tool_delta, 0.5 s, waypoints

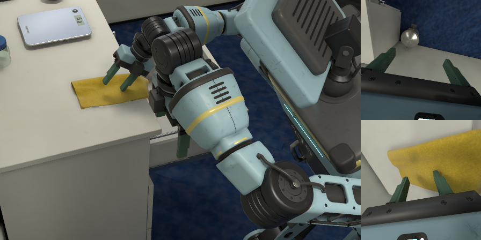R -118 1210 1344, -56 81 -18, 77 59 25, 55. L 37 884 846, 0 100 0, 37 0 -93, 110. Camera 2064, 5 71 70, 100 -6 0

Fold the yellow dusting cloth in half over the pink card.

R511515497499495495501 L500499500500500500500
